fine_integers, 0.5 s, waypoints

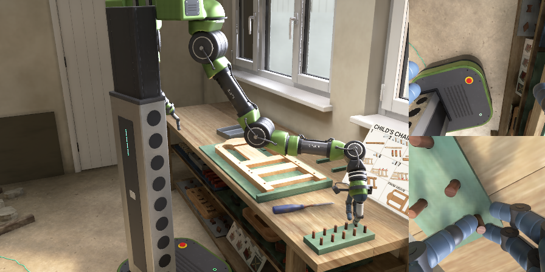R 295 -747 37, 0 0 -100, 67 74 0, 7, tips 0 -8 145, 12 20 147, -12 12 147. L 276 399 115, -1 1 -100, 94 -35 -1, 111, tips 0 65 146, 12 -63 147, -12 -63 147. Base. Camera -853 -1361 774, 59 74 -32, 78 -63 -3
29513,-74707,3736,11350,29293,-36,673,0,-784,14459,1151,2033,14655,-1151,1166,14664,27617,39945,11472,-25781,-17820,19,11096,0,6491,14565,1152,-6311,14673,-1151,-6320,14675,0,0,0

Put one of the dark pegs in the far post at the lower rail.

29269,-74982,4186,11351,29295,-35,0,0,16,14059,1151,2019,14659,-1152,428,14340,27602,39960,11471,-25787,-17825,23,11098,0,6485,14570,1151,-6331,14699,-1152,-6286,14650,9,-22,5
